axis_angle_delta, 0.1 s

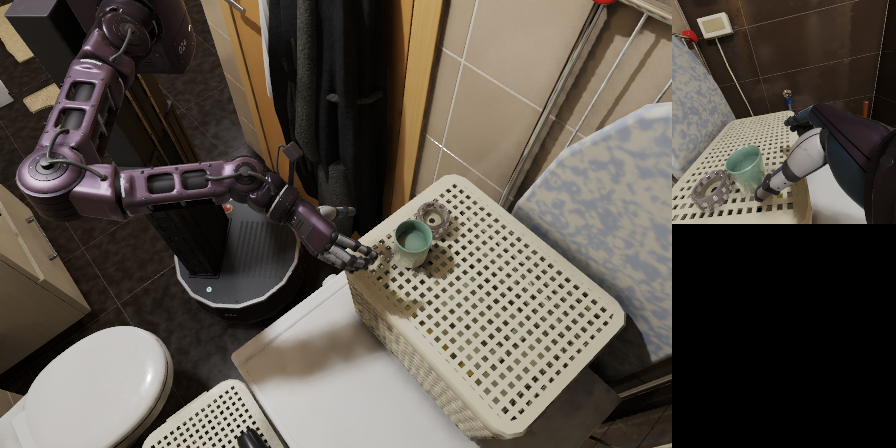R 522 -466 375, 79 23 -57, 37 -92 14, 81, tips 13 -10 103, 18 89 104, 3 90 105, -11 90 102, -24 88 86. Camera 536 -828 1011, -7 51 -86, 100 7 -4

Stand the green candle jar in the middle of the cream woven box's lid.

position: 0.6 -0.1 -0.2; thumb: 0.0 0.0 0.0; index: 0.0 0.0 0.0
